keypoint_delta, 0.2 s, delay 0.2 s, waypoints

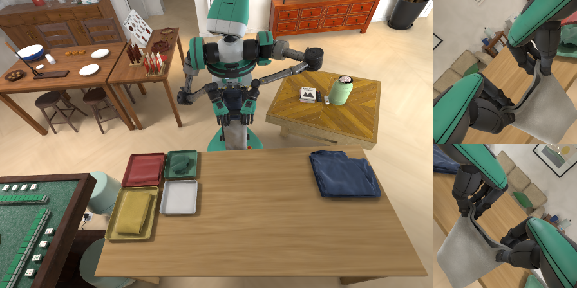R -26 900 851, 9 98 -20, 39 -21 -89, 1, tips 16 40 126, 22 58 126, 5 53 127, -12 47 122, -27 49 109. L 75 899 844, -9 98 -19, 40 21 89, 0, tips 16 -33 125, 24 -48 125, 4 -48 126, -13 -47 121, -28 -49 109. Base. Camera 1108, -7 79 61, 100 9 0

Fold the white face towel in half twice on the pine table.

R500507460501498496497500504t501529489i499485494m500491496r500500500l500500500 L502507462495499493499501501t501477492i496511495m501505496r500500500l500500500 B499500500
